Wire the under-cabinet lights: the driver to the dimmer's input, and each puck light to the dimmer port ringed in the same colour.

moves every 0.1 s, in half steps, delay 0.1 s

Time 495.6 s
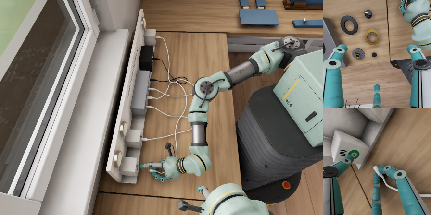C560 R482742304425565506565576495046t500432647i510506647m488505647e536678367 L529678254501600500471500596142t500582647i571459647m429459647e596631235

hold
hold
hold
R502496502
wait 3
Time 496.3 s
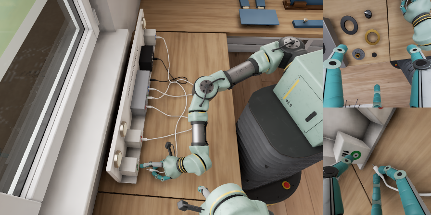C560 R482741304424565506565576495046t500432647i510506647m488505647e536678367 L529678254501600500471500596142t500582647i571459647m429459647e596631235

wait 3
R502492502
R502488502
R502480502500498500500
R504472502
R502466502500496500500
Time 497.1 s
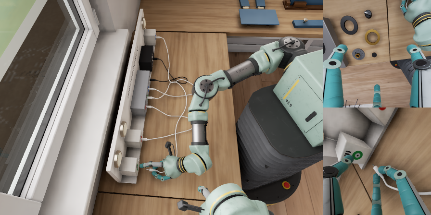C560 R482739304424565506565576496046t500432647i510506647m488505647e535676368 L529678254501600500471500596142t500582647i571459647m429459647e596631235

R500462504
R490462506500496500500
R482468506
R474478506500496498500
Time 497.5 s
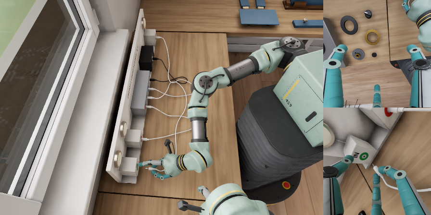C560 R482734305424565504565576497046t500432647i510506647m488505647e534673369 L529678254501600500471500596142t500582647i571459647m429459647e596631235

R472486506
R476490504
R484492504500498500500
hold
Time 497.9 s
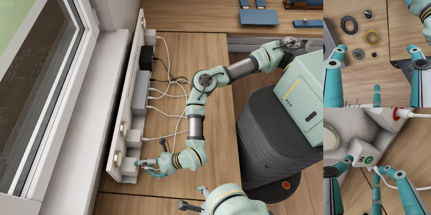C560 R477732305425566503566575498046t500432647i510506647m488505647e534672370 L529678254501600500471500596142t500582647i571459647m429459647e596631235

hold
hold
R500498502
hold
hold
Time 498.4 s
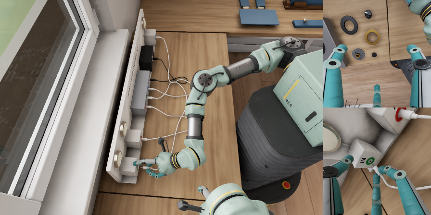C560 R476732305425566503566575498046t500432647i510506647m488505647e534672370 L529678254501600500471500596142t500582647i571459647m429459647e596631235

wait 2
R496496504498500498500
R490496504
R486496504
R490496504
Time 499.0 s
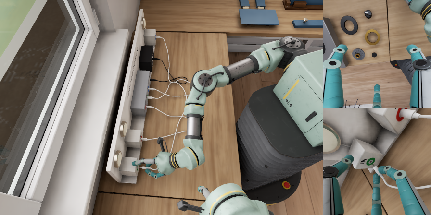C560 R475732305425567503567575498046t500432647i510506647m488505647e534672370 L529678254501600500471500596142t500582647i571459647m429459647e596631235

hold
hold
R500496502
hold
hold
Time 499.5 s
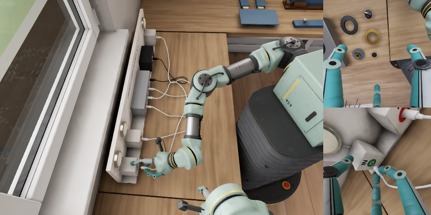C560 R474732305426567502567575498046t500432647i510506647m488505647e534673370 L529678254501600500471500596142t500582647i571459647m429459647e596631235

hold
R502496504500496494500
R500494506500494488500
R498492508500490484500
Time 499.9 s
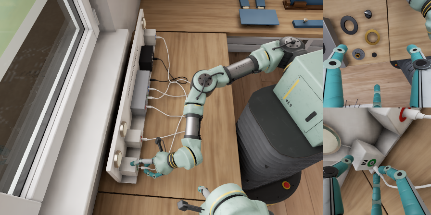C560 R474732305427568502568574498046t500432647i510506647m488505647e534672370 L529678254501600500471500596142t500582647i571459647m429459647e596631235

R496490506500490484500
R496492504500492488500
R496494504
R496496504
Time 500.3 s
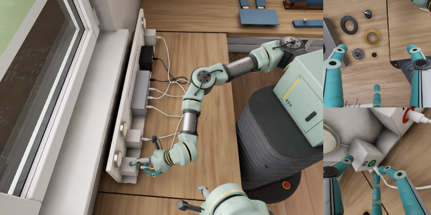C560 R473732306432573499573568502046t500432647i510506647m488505647e533671373 L529678254501600500471500596142t500582647i571459647m429459647e596631235

R494498504
R494498502
R494498502
hold
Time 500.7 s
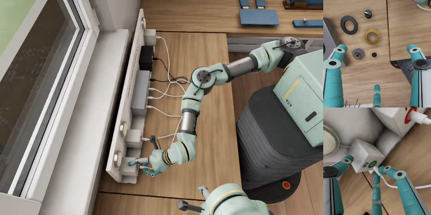C560 R472732306433574498574567502046t500432647i510506647m488505647e533671373 L529678254501600500471500596142t500582647i571459647m429459647e596631235

hold
hold
R498498504
R496498504
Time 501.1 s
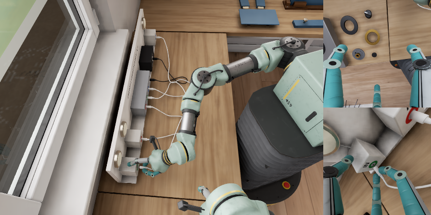C560 R472732305433574498574567502046t500432647i510507647m488505647e533671372 L529678254501600500471500596142t500582647i571459647m429459647e596631235

hold
R494496504
hold
hold
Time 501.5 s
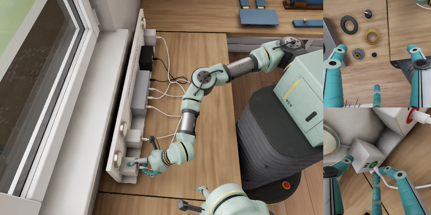C560 R472732305433574498574567502046t500432647i509508647m488505648e533671372 L529678254501600500471500596142t500582647i571459647m429459647e596631235

hold
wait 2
R498498504
R498498506
R496498506
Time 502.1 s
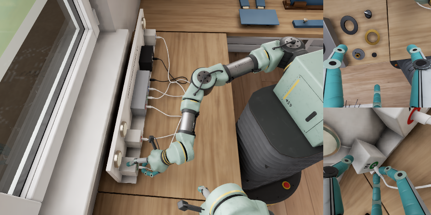C560 R471732305433574498574567502046t500432647i510508647m488505648e533672372 L529678254501600500471500596142t500582647i571459647m429459647e596631235

hold
R494498506
R496498506
hold
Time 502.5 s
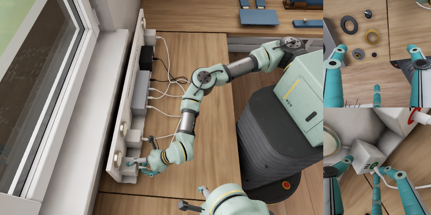C560 R471732306433574498574567502047t500432647i509508647m488506648e533672372 L529678254501600500471500596142t500582647i571459647m429459647e596631235

hold
R496496506
R494496506
R492496506
R490496506
R488498506
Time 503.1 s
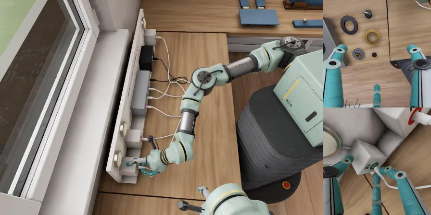C560 R470732306433574498574567502047t500432647i509509647m487506648e533672372 L529678254501600500471500596142t500582647i571459647m429459647e596631235

R488498508
R488498508
R488498506
R486498506
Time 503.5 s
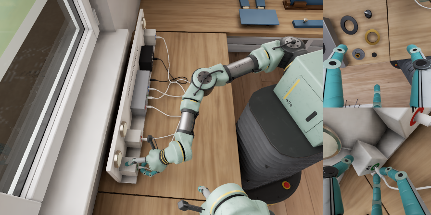C560 R470732306433574498574567502047t500432647i509510647m488506648e533672372 L529678254501600500471500596142t500582647i571459647m429459647e596631235

R488500506
hold
hold
hold
hold
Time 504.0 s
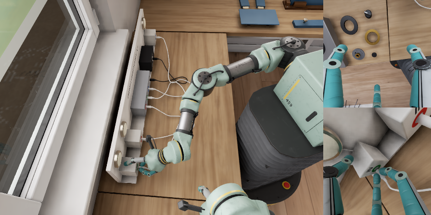C560 R468731306433574498574567502046t500432647i508510647m489506647e533672372 L529678254501600500471500596142t500582647i571459647m429459647e596631235

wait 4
Ri507504500m493504500
Ri507504499m493504499
Ri507504499m493504499
Ri506503500m493505499
Ri502501501m496503501
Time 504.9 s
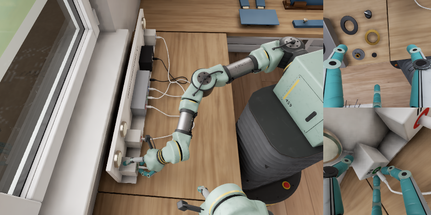C560 R467732306433574499574567502055t500432647i514513646m483509646e533672372 L529678254501600500471500596142t500582647i571459647m429459647e596631235

Ri501498501m500501501
Ri501497501
Ri501497500
Ri501498500
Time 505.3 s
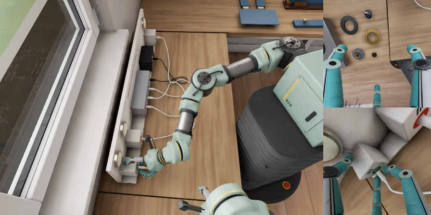C560 R467732306433574498574567502058t500432647i517513647m480511646e533672372 L529678254501600500471500596142t500582647i571459647m429459647e596631235

hold
Rm501500500
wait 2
R510498502500502504500
R518498500500506508500
R524500498500508512500
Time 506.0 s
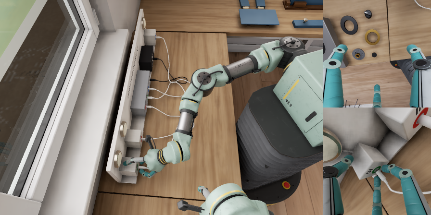C560 R468732306431573499573569502057t500432647i518511647m482511646e533672372 L529678254501600500471500596142t500582647i571459647m429459647e596631235

R526500498500510514500
R526500498500510514500e506502482
R526502498500510514500
R526500498500510514500
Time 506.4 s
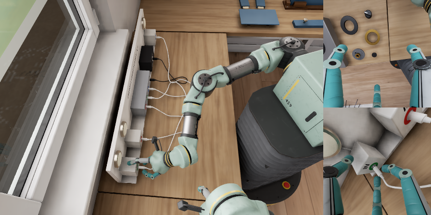C560 R472732306427568502568573498057t500432647i518511647m482511646e534673371 L529678254501600500471500596142t500582647i571459647m429459647e596631235

R524498498500510514500
R518498498
R512498500
hold
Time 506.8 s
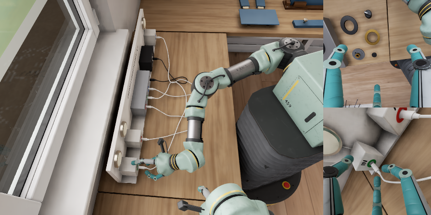C560 R475733305423563506563578495057t500432647i518511647m482511646e535673368 L529678254501600500471500596142t500582647i571459647m429459647e596631235

R504498502500500502500
hold
hold
Ri493496501m507496501
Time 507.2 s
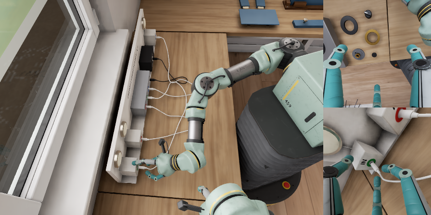C560 R475733305422562506562578495057t500432647i518511647m482511646e535673368 L529678254501600500471500596142t500582647i571459647m429459647e596631235

R502496504i492495499m508495500
Ri491494498m509495499
Ri490494497m510494497
hold
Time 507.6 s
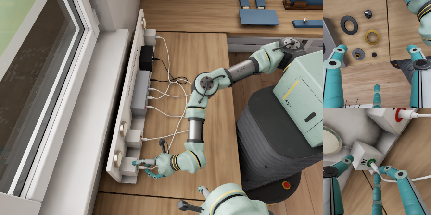C560 R475733305422562506562578495045t500432647i510506646m490506647e535673368 L529678254501600500471500596142t500582647i571459647m429459647e596631235

Ri490495496m508495497
Ri487494494m512493494
Ri485494492m514493492
Ri483496490m516494490
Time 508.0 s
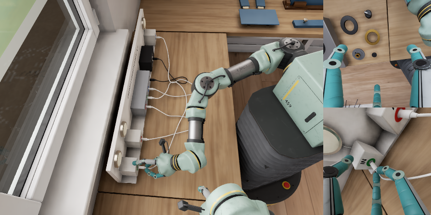C560 R475733305422563506562578495041t500432647i508502646m491503646e535673368 L529678254501600500471500596142t500582647i571459647m429459647e596631235

Ri482498490m517496490
Ri481499490m518498490
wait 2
R496496504
R494498504
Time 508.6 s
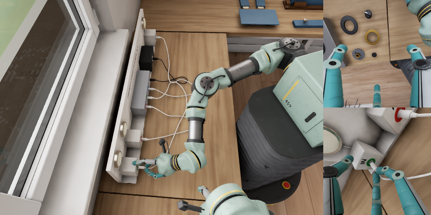C560 R475733305422563506562578495040t500432647i507502646m492503646e535673368 L529678254501600500471500596142t500582647i571459647m429459647e596631235

R490498504
R490498506
R488496506
R486496506
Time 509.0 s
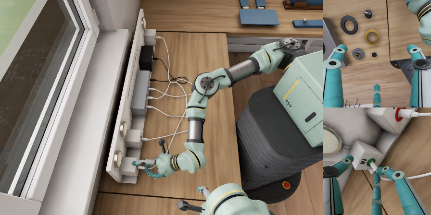C560 R475733305422563506563578495041t500432647i507503646m491504646e535673368 L529678254501600500471500596142t500582647i571459647m429459647e596631235

R484496508
R484498508
R482498510
R480498510i495495496m508494496
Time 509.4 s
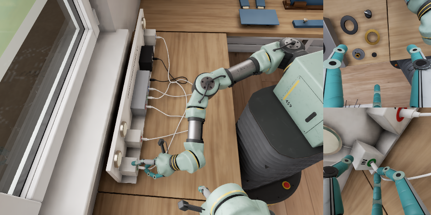C560 R474733305423563506563578495042t500432647i507505646m491506646e535673368 L529678254501600500471500596142t500582647i571459647m429459647e596631236

Ri493493494m512491493
Ri490491492m513490492
Ri487490491m514491491
Ri486492491m515492490
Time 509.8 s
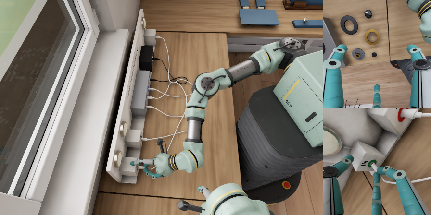C560 R474733305423563506563577495041t500432647i509503645m492503646e535674368 L529678254501600500471500596142t500582647i571459647m429459647e596631236

Ri485495492m516495490
hold
hold
hold
hold
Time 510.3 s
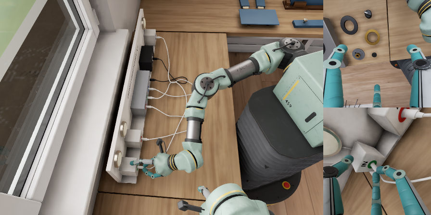C560 R473733305423563506563578495041t500432647i509502645m492502645e535674368 L529678254501600500471500596142t500582647i571459647m429459647e596631236

hold
hold
hold
R490494508
hold
R488494508
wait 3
Ri507504500m493504500
hold
Ri508503499m493503499
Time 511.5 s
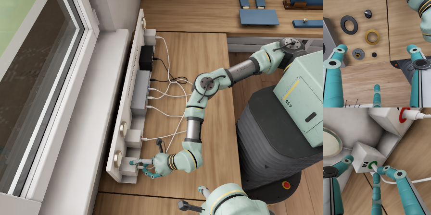C560 R472733305422563506563578495043t500432647i510504645m490504645e535674368 L529678254501600500471500596142t500582647i571459647m429459647e596631236

Ri507503499m492502499
Ri507504500m492503499
Ri504503501m491505500
Ri501502502m498503502
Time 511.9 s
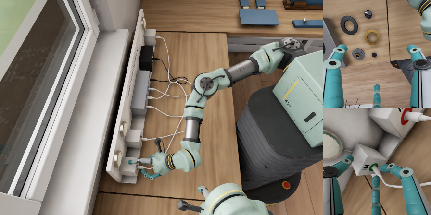C560 R471733306422562506562578495057t500432647i519508644m481507644e535674368 L529678254501600500471500596142t500582647i571459647m429459647e596631235

Rm502502503
Ri498501501
hold
hold
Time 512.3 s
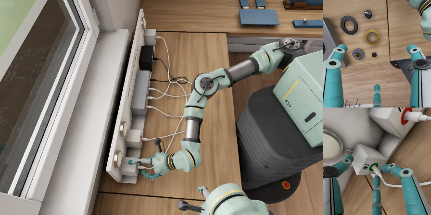C560 R471733306422562506562578495058t500432647i519510646m481510647e535674368 L529678254501600500471500596142t500582647i571459647m429459647e596631235

R502496502m501500500
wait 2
R504486502
R508474502
R516456502
R528442502
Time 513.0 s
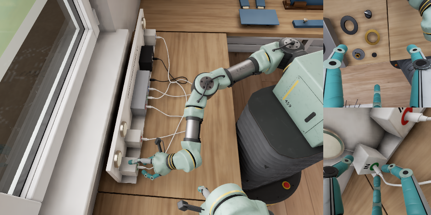C560 R471731306422562506562578495057t500432647i518510646m482510647e535673368 L529678254501600500471500596142t500582647i571459647m429459647e596631235

R550428498
R568420496
R560436498
hold
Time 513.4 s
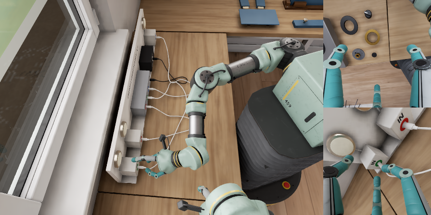C560 R479720305422562506562578495057t500432647i518510646m482510647e534664370 L529678254501600500471500596142t500582647i571459647m429459647e596631235

hold
hold
hold
hold
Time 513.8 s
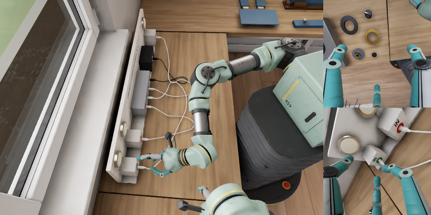C560 R482717305422562506562578495057t500432647i518510646m482510647e534662370 L529678254501600500471500596142t500582647i571459647m429459647e596631235

R516492506t500518500i516509501m485509500
R530486514t500515500i528517501m472516500
R550478530500504496500t500502499i532519500m468519500
R566472548498506492500t500484499i530517499m470517499
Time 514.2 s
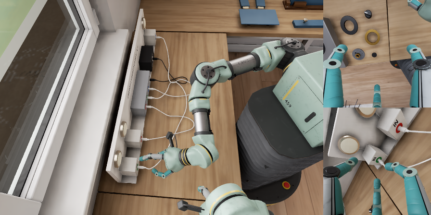C560 R484716306422562506562578495077t500446647i537521648m463521648e533660372 L529678254501600500471500596142t500582647i571459647m429459647e596631235

R582468569496512488500t500476500i526515499m474515499
R589468587496514484500t500480500i520511499m480512499e492430556
R589470603496518480500t500492500
R581470615496520478500t500495499
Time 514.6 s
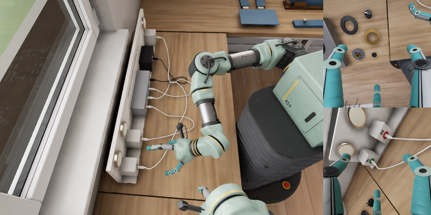C560 R495713314426566508566575491139t500421647i567538647m433538647e532654378 L529678254501600500471500596142t500582647i571459647m429459647e596631235

R573476624496520476500i501501500m499500500
R567480630496520476500t500499500
R561484632496520476500
R557486634496520476500
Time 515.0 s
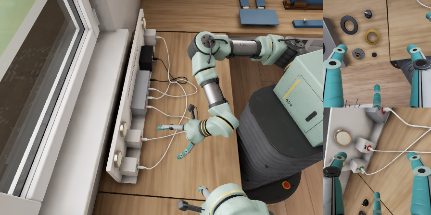C560 R507709333435575513573566482142t500417646i571541646m429541647e532642391 L529678254501600500471500596142t500582647i571459647m429459647e596631235

R551486638496522476500
R547488640494522476500e515486634
R543490642494520476500
R539494642494520476500
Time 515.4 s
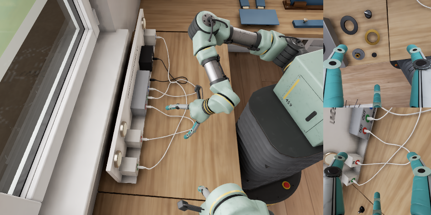C560 R515707354446582518578557472142t500418647i571541647m429541647e533636410 L529678254501600500471500596142t500582647i571459647m429459647e596631235

R533496642496520476500
R527498644496520476500
R523498642496520478500
R521498642494520478500
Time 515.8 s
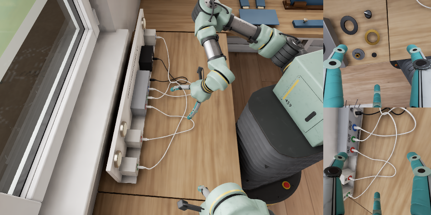C560 R521707376459589520581545462142t500418647i571541647m429541647e539636433 L529678254501600500471500596142t500582647i571459647m429459647e596631235

R521500642494520478500
R521502642496520478500
R519500644496518478500
R515500642496518478500
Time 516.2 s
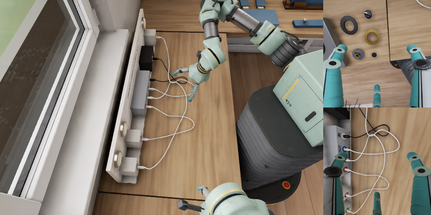C560 R524707399473594520581534452142t500418647i571541647m429541647e550642457 L529678254501600500471500596142t500582647i571459647m429459647e596631235

R511502632496518480500
R509506618496516482500
R507506592498512486500
R508506566498508490500
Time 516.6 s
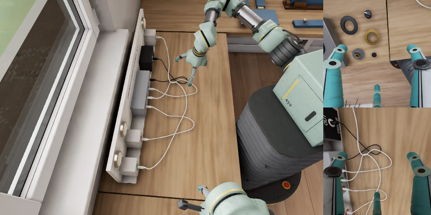C560 R526708423487597519579522443142t500418647i571541647m429541647e567652476 L529678254501600500471500596142t500582647i571459647m429459647e596631235

R506502536
hold
hold
hold
